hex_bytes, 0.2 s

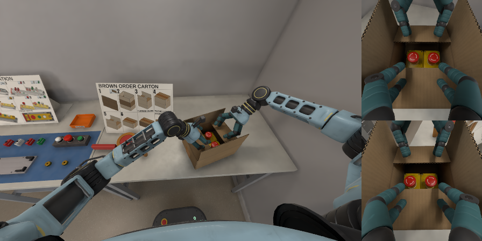R 208 488 348, -61 76 -24, -36 0 93, 64, tips 19 -40 131, 19 40 131, -19 40 131, -19 -40 131. L 98 488 307, 61 75 24, 36 0 -93, 64, tips 18 40 131, 19 -40 131, -19 -40 131, -19 40 131. Base. Head -6 50. Camera 1485, 0 77 64, 100 0 0

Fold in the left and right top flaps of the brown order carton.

76D8058F280472380E6E08008008008008008008008008008008008007747F58EC8147207F46E7800800800800800800800800800800800800800800800800800
